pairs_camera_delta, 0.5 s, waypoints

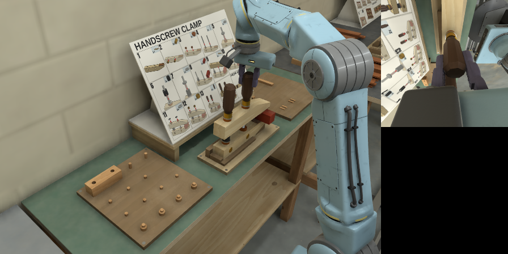R 150 -134 975, -1 82 57, 88 28 -39, 29. Base. Camera 665, 0 -82 -57

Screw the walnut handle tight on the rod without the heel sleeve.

position x=+12 y=-4 z=+7 rotation rx=-0.7 ry=+50.4 rz=+34.7 grip=-29 | base forward=+0 left=+0 turn_left=+0.0
